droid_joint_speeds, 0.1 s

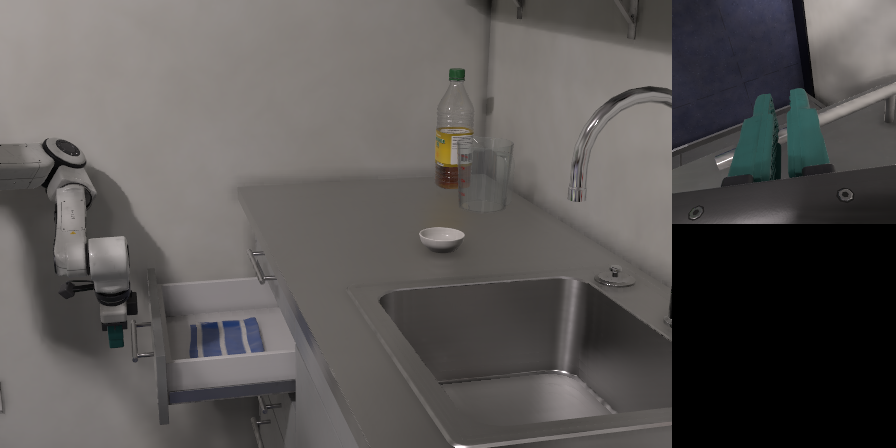R joints 33 84 125 139 121 97 91, 403 -328 687, 41 0 -91, 91 0 41, 12. Torso joints 263. Camera -1386 -374 1452, 93 -22 -29, -22 -97 0

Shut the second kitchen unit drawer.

[0.07, -0.13, 0.17, -0.16, 0.17, -0.02, -0.02, 0.87, 0.000]
